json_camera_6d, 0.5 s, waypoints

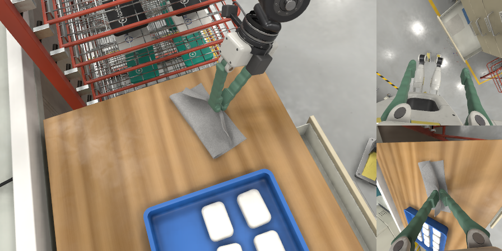R 63 -47 663, -32 65 69, 79 -22 57, 2. L 630 -45 405, 10 46 88, -88 -37 29, 124. Camera 605, -10 -46 -88
{"right": {"position": [0.063, -0.047, 0.663], "rotation": [-0.521, -0.729, 0.444, 0.790, -0.215, 0.574], "gripper": 0.002}, "left": {"position": [0.630, -0.045, 0.405], "rotation": [-0.458, 0.807, -0.373, -0.883, -0.368, 0.290], "gripper": 0.124}}

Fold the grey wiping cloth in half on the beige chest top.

{"right": {"position": [0.069, -0.045, 0.671], "rotation": [-0.522, -0.730, 0.441, 0.620, 0.030, 0.784], "gripper": 0.000}, "left": {"position": [0.630, -0.045, 0.405], "rotation": [-0.459, 0.806, -0.374, -0.883, -0.367, 0.291], "gripper": 0.124}}
